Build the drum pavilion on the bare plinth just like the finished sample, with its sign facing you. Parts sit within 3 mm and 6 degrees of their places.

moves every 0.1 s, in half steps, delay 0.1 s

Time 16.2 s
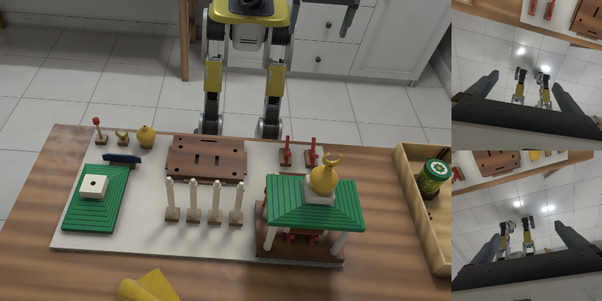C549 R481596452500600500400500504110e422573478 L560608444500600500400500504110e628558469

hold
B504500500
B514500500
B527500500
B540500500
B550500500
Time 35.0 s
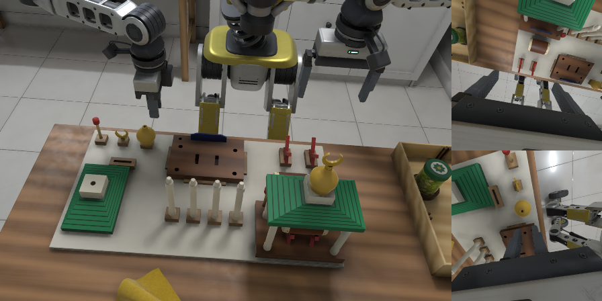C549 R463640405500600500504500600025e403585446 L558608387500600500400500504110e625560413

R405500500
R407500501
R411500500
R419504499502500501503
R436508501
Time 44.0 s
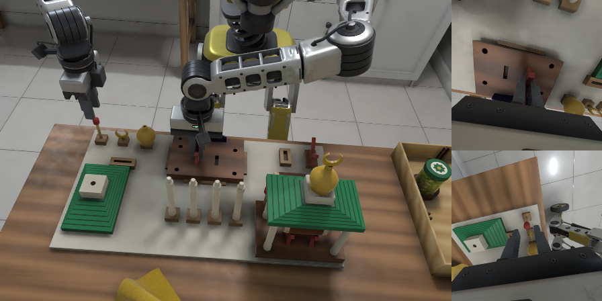C549 R431643406500600500504500600030e398584469 L492659390500600500400500504007e562588398

L500504500
L500502500
L500502500
hold
hold
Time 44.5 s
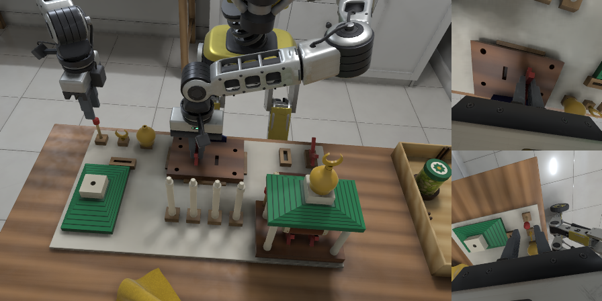C549 R431643406500600500504500600030e398584469 L492660390500600499400500504007e562588398

hold
L500502500
L500504500
L500506500
L500508500
L500508500
L500506500
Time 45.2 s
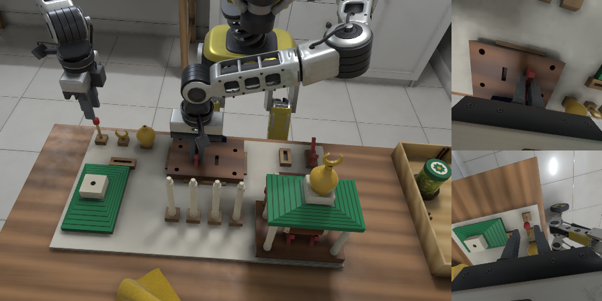C549 R431643406500600500504500600030e398584469 L492662390500600499400500504007e562589398

L500504500
hold
hold
hold
L500500500500500500514
L500500500500500500513
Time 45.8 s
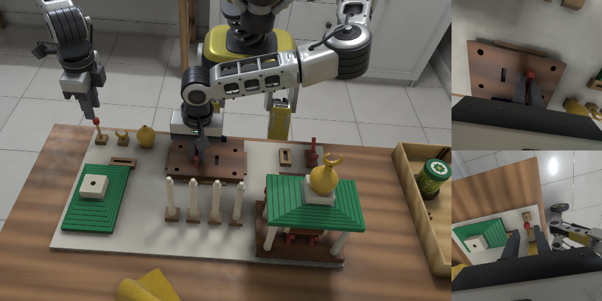C549 R431643406500600500504500600030e398584469 L492663390500600499400500504007e562589398

hold
hold
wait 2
L500496500
L500488500
L500478500
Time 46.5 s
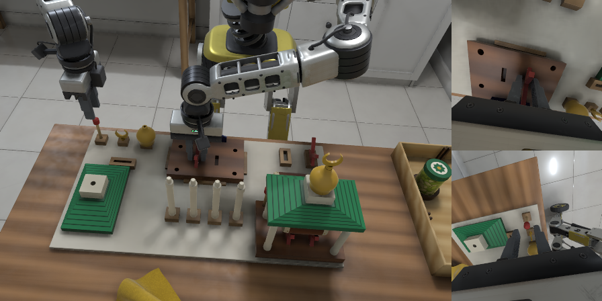C549 R431643406500600500504500600030e398584469 L492661390500600499400500504020e562589398

L500472500
L503464500
L508458499
L526460501
L541466501
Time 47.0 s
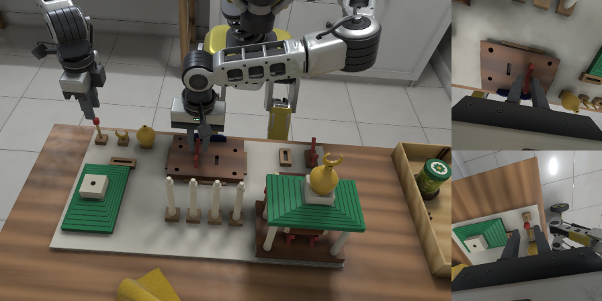C549 R431643406500600500504500600030e398584469 L495652390500600499400500504020e566583397

L561474505
L579482510
L592490510
L602494511e597482501
L604500511
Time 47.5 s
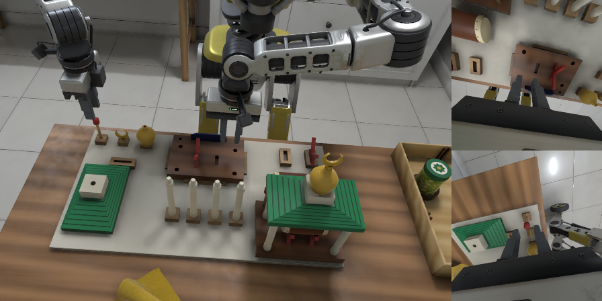C549 R431643406500600500504500600030e398584469 L517647392499600499400500504020e588578395

L603502512
L604504511
L606504509
L604506508
L600506509501498498500e590496546
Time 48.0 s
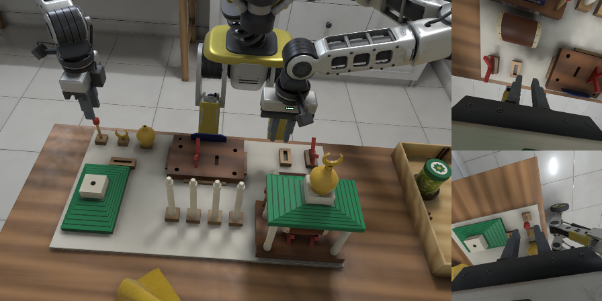C549 R431643406500600500504500600030e398584469 L545648395499600499400499504020e616577402

L590510509
L574514506
L553524503
L531534500
L513536500
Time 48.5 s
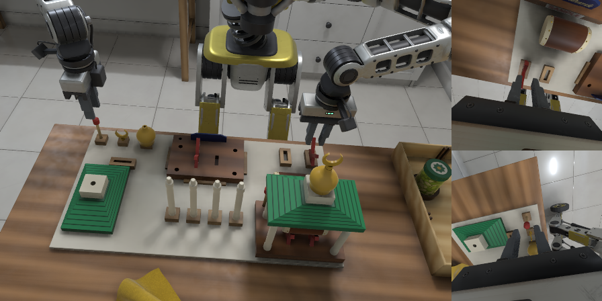C549 R431643406500600500504500600030e398585469 L563653396500600500400500503020e631579412

L503536500
L500536500
L498532499
L500524500
L500518500
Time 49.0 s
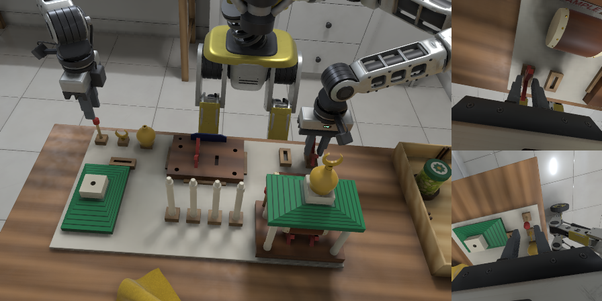C549 R431643405500600500504500600030e398585469 L563662396500600500400500503020e630584411

L500512500
L500508500
hold
hold
hold
L500500500500500500480
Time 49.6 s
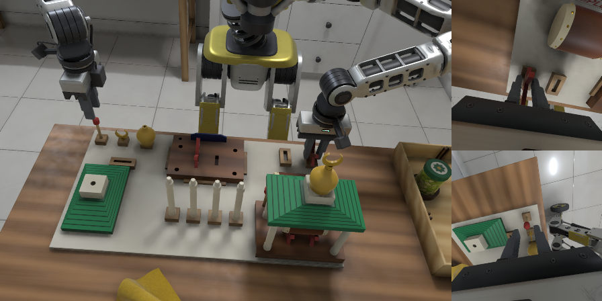C549 R431643406500600500504500600030e398585469 L564664396500600500400500503020e630585411

hold
hold
hold
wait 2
L501498498
L501494498
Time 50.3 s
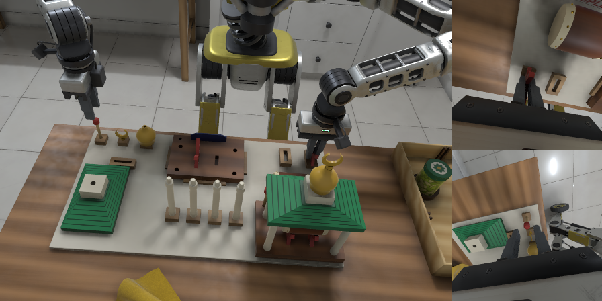C549 R431643406500600500504500600030e398585469 L564664396500600500400500503007e630585411

L498486499
L497480500e500484500
L496474499
L489468498
L477462496
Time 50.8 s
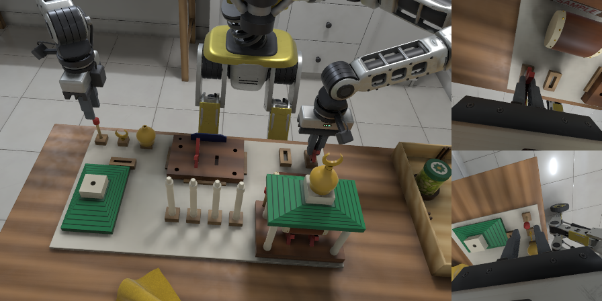C549 R431643406500600500504500600030e398585469 L562658396500600500400500503007e630581411

L461462493
L443470490
L425478489
L413488488
L401494489e409496459
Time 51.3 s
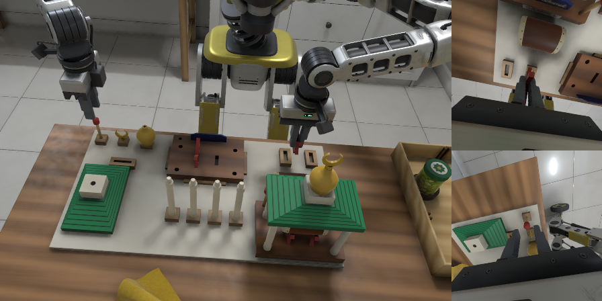C549 R431643406500600500504500600030e398585469 L545650393500600500400500503007e615578402

L397498491
L397500491
L400502491
L404502489
L413504491
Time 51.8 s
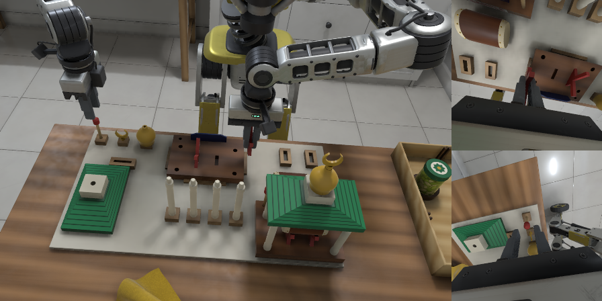C549 R431643406500600500504500600030e398584469 L518650391500600500400500503007e588580395

L426508494
L447514494
L466520494
L484526497
L494524500
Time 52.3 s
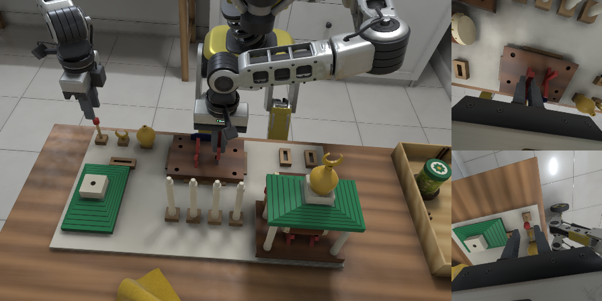C549 R431643405500600500504500600030e398584469 L504655390500600500400500503007e575584395

L500520500
L502514501
L502508501
L500504500
hold
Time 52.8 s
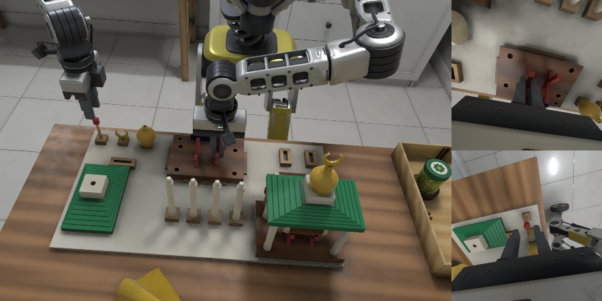C549 R431643406500600500504500600030e398584469 L504658390500600500400500503007e574586395

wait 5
L500502500
L500504500
L500506500
L500506500
L500506500
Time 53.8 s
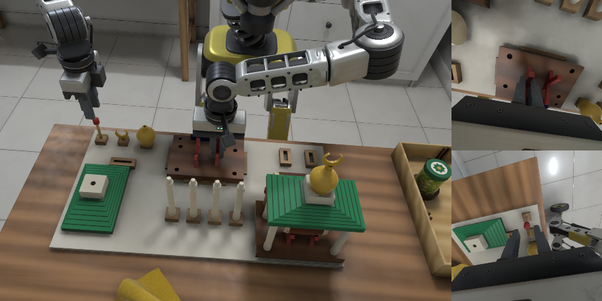C549 R431643406500600500504500600030e398584469 L504659390500600500400500503007e574586395

L500506500
hold
hold
hold
L500502500
L500504500
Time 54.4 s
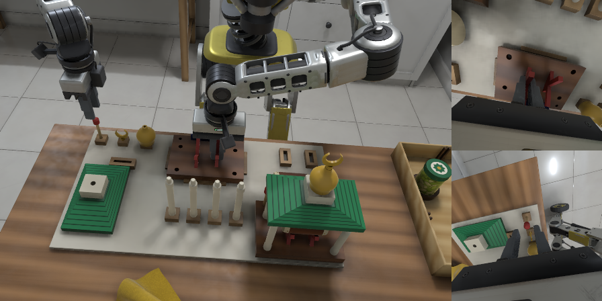C549 R431643406500600500504500600030e398584469 L504660390500600500400500503007e574587395

L500506500
L500506500
L500506500
L500506500
L500506500
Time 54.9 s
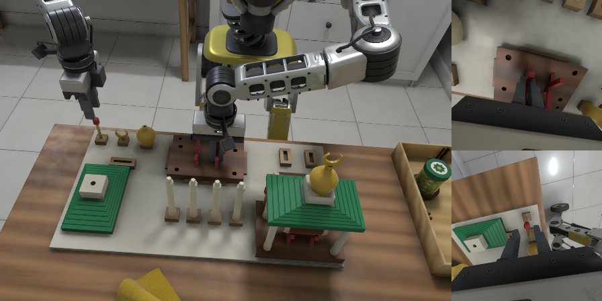C549 R431643406500600500504500600030e398584469 L504662390500600500400500503007e574588395

L500504500
L500502500
hold
hold
L500500500500500500514
L500500500500500500513
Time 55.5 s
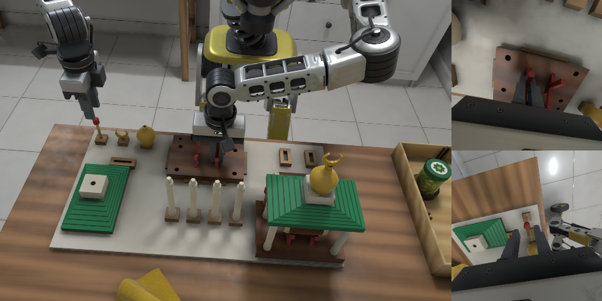C549 R431643406500600500504500600030e398584469 L504662390500600500400500503012e574588395

hold
hold
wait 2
L500496500
L500490500
L498478499
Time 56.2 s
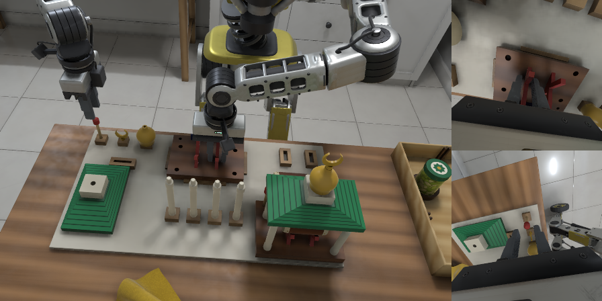C549 R431643406500600500504500600030e398584469 L504661390500600500400500503020e574588395

L500470500500500500505
L504464501
L508460499500500500512
L519458493
L533462489500500500518
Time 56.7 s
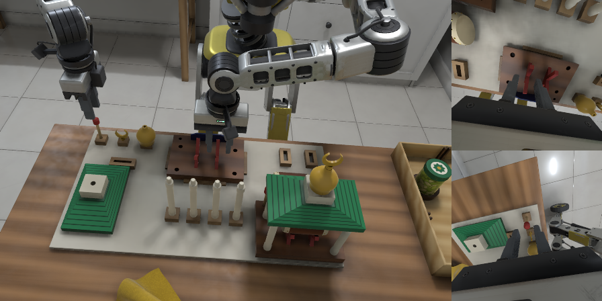C549 R431643406500600500504500600030e398584469 L506651389500600499400500504032e577582395

L550468485497500500500
L566478478494500500518e562474501
L577490474492500501500
L584496472490500499518
L587498472489500498500
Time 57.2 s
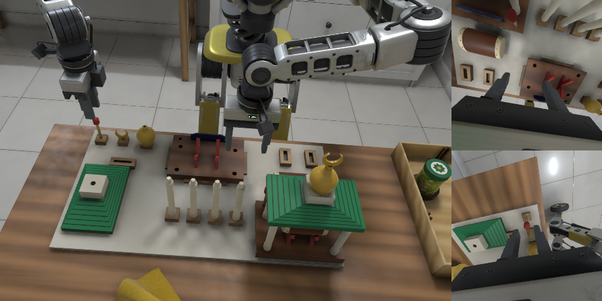C549 R431643406500600500504500600030e398584469 L525646383499600493400499504086e595577396

L589498471489500498515
L581500470490500499500
L573504473492500501506
L557512480492500501500
L539518486
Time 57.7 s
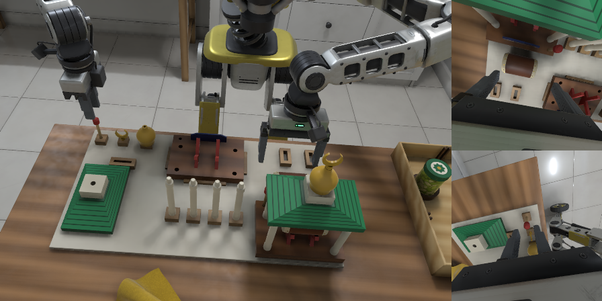C549 R431643406500600500504500600030e398584469 L545647376499599484400499504107e614576402

L518522492498500499500
L505524494498500499500
L498518496
L498512499
hold
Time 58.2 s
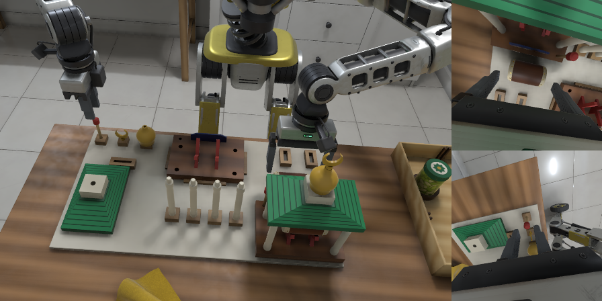C549 R431643406500600500504500600030e398584469 L548652374499598482400500504107e615579402

hold
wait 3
L500504497
L500510497
L500518497
L500524494
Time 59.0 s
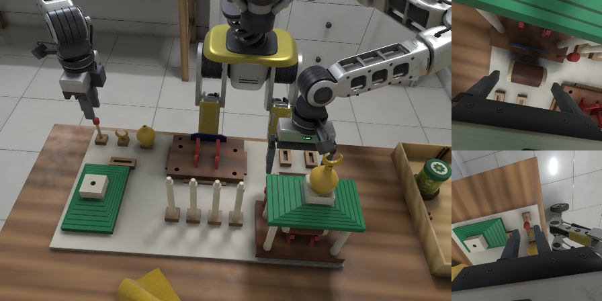C549 R431643406500600500504500600030e398584469 L548654374499598482400500504107e615580402

L500528494
L500530494
L501528496
L501526496
L501520496
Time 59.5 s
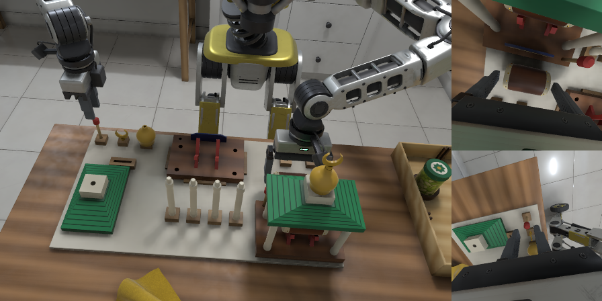C549 R431643406500600500504500600030e398584469 L548661373499598483400500504107e613584401

L500514497
hold
hold
hold
hold
L500500500500500500460
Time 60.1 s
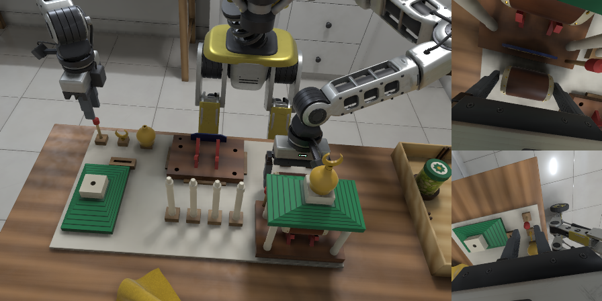C549 R431643406500600500504500600030e398584469 L548664372499598482400500504107e613585401

L500500500500500500460
L500500500500500500461
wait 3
L500496500
L500490500
L500480500
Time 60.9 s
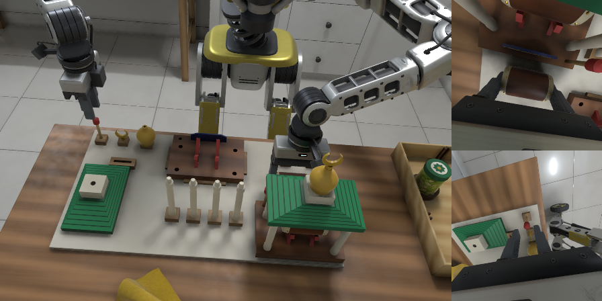C549 R431643405500600500504500600030e398584469 L548663372499598483400500504084e613585401

L502472501
L499464504e502474501
L495458506
L489452509
L482450511
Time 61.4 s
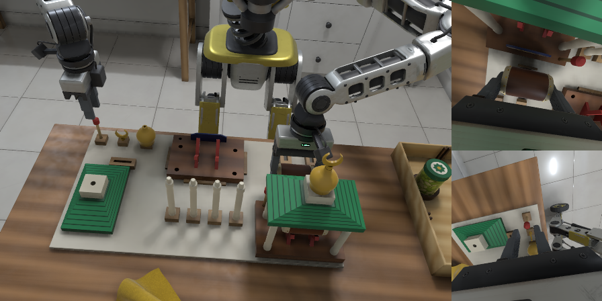C549 R431643406500600500504500600030e398583469 L547654373499598482400500504084e614578401

L469450515
L456456520
L441470523
L428482522
L421492524
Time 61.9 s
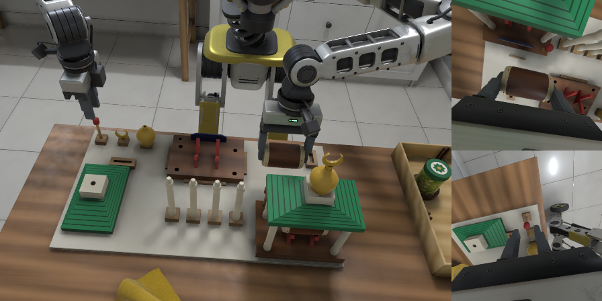C549 R431643406500600500504500600030e398583469 L535643378499598483400500504084e603574398

L414496526
L410498528
L411500527
L415500525
L422500523e422500504
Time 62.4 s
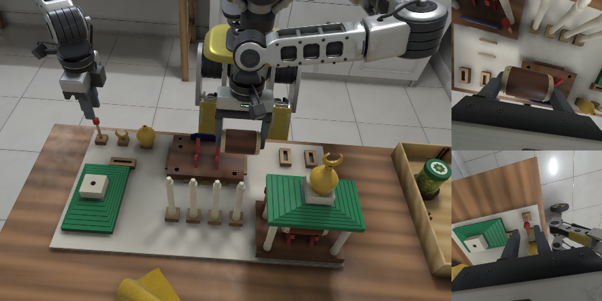C549 R431643406500600500504500600030e398583469 L512643385500598483400500504084e580575395

L436506519
L451514514
L472520508
L490524502
L497522500
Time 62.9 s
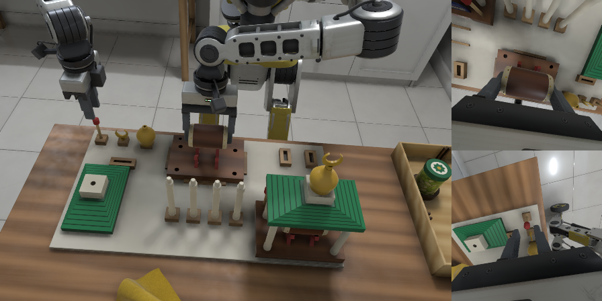C549 R431643405500600500504500600030e398584469 L498646389500598483400500504084e569577396

L500520500
L500516500
L500510500
L500506500
L500504500
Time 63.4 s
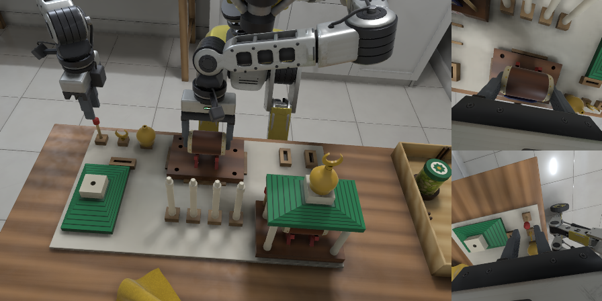C549 R431643405500600500504500600030e398584469 L498651389499598482400500504084e569579396

hold
hold
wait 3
L500502500
hold
L502506501
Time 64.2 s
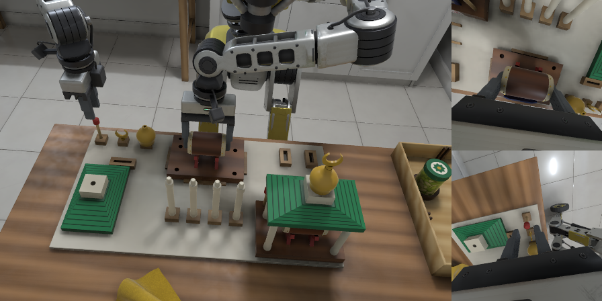C549 R431643406500600500504500600030e398584469 L498651389499598483400500504084e569580396

L502506501
L500506500
L500504500
hold
hold
L500504500500500500520
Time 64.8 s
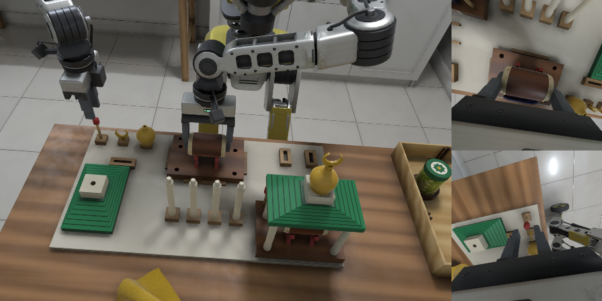C549 R431643406500600500504500600030e398584469 L498652389499598482400500504084e569580396

hold
hold
hold
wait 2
L500496500
L502488501500500500503
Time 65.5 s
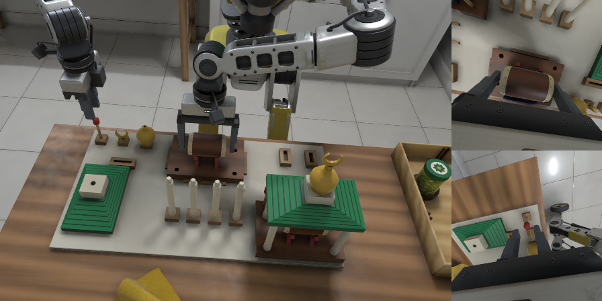C549 R431643406500600500504500600030e398584469 L498652389499598482400500504104e568580396

L500478503
L499468504
L499458504
L505454504500500500503
L515450505
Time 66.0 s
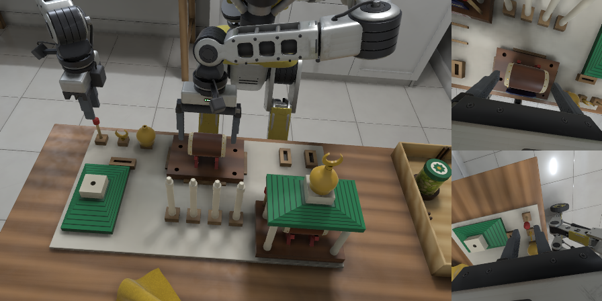C549 R431643406500600500504500600030e398584469 L498643390499598482400500504110e570575396

L527446502
L541442496
L555440494500504500500
L569444493497510500500
L579452491494516500500
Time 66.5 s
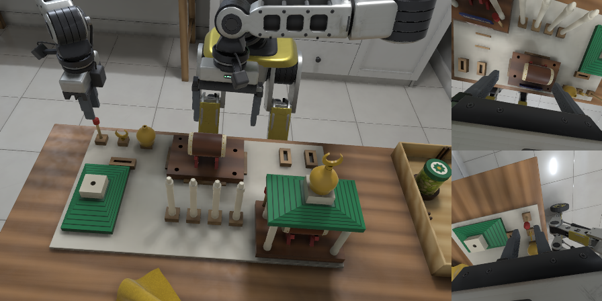C549 R431643406500600500504500600030e398584469 L511627390498598481400499507110e584567397

L584460488494522500500
L588464486493526502500
L590464485490528502500
L587464485490528502500
L587466485492528501500e600498546
